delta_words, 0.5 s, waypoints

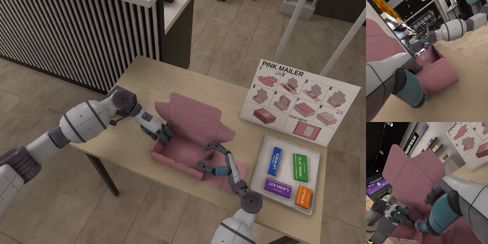R 114 911 445, -92 16 36, 34 -18 92, 51, tips 30 25 153, 30 94 155, 9 97 154. L -75 963 550, 30 94 -14, -86 33 39, 13, tips 22 -48 151, 29 -81 153, 6 -83 152. Base. Camera 993, 2 83 56, 100 -3 0

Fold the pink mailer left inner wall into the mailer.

R down 2 away 1 tipnear 1 tipleft 1 open 5t492495500i500502500m497501500 L right 3 tipaway 0 close 13t504470488i500517495m500507499 B500500500
